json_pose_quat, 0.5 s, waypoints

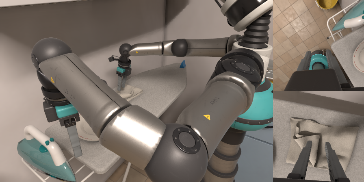R 594 -49 935, 20 2 -98, 10 -100 -1, 32. L 292 472 1098, 1 0 -100, 90 -45 0, 36. Camera -26 641 1435, 52 -70 -50, -81 -58 -3
{"right": {"position": [0.594, -0.049, 0.935], "rotation": [0.008, -0.994, -0.047, -0.102], "gripper": 0.032}, "left": {"position": [0.292, 0.472, 1.098], "rotation": [0.000, -0.850, -0.527, -0.004], "gripper": 0.036}}

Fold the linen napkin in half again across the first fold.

{"right": {"position": [0.594, -0.049, 0.927], "rotation": [0.006, -0.994, -0.050, -0.102]}}
